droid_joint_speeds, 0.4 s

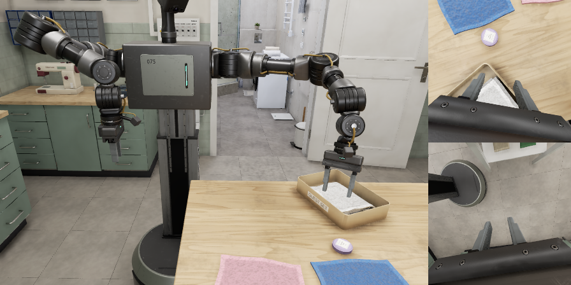R joints 115 18 -120 121 -59 9 -85, 440 -141 173, 0 0 -100, 100 7 0, 35. L joints 99 67 -115 74 -57 13 -111, 555 589 116, 28 -13 -95, -52 -86 -3, 62. Torso joints 804. Camera 1392 206 632, -92 -1 -39, -1 100 1

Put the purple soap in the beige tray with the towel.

[0.00, 0.00, 0.00, 0.01, 0.00, 0.00, 0.01, 0.68, -0.33, -0.43, 0.25, -0.52, 0.27, -0.20, 0.92, 0.43, 0.000]
